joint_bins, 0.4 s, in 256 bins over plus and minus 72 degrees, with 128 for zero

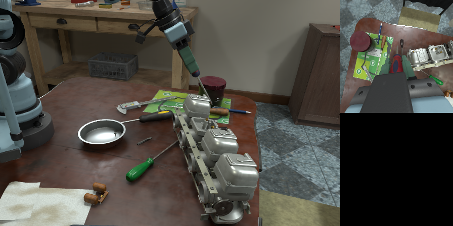R joints 20 8 106 -5 61 4, 442 -183 200, 43 -24 -87, -40 -91 5, 32. Camera 26 -741 424, 47 74 -48, 85 -52 3

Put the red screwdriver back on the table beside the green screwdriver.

131 139 178 133 99 125 75
